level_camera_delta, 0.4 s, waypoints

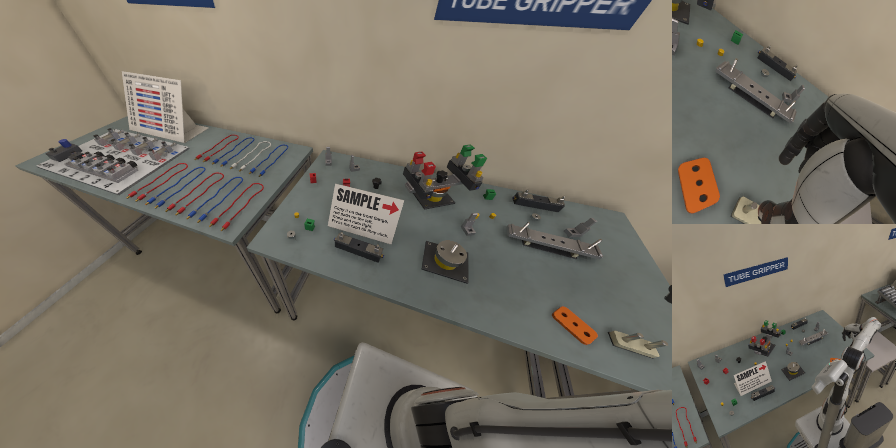R 722 468 164, -1 100 1, 37 0 93, 34, tips 22 26 177, 22 101 178, 9 61 106, -14 57 94, -30 56 85. Base. Camera 644, 0 76 65, 100 0 0

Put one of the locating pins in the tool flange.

R555549465499500498484t500513499i501486498m500500497r500500498l501500498 B500500500
